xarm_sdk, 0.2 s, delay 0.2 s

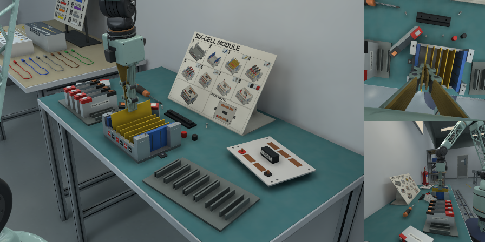R 356 -562 121, 0 -6 -100, -100 -4 0, 2. Camera -680 3 668, 71 -53 -46, -60 -80 0
arm.set_servo_cartesian([355.5, -561.9, 120.8, 179.8, -3.6, -88.0])
arm.set_gripper_position(9)

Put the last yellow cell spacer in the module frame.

arm.set_servo_cartesian([355.7, -560.0, 113.1, 179.8, -3.6, -88.0])
arm.set_gripper_position(0)
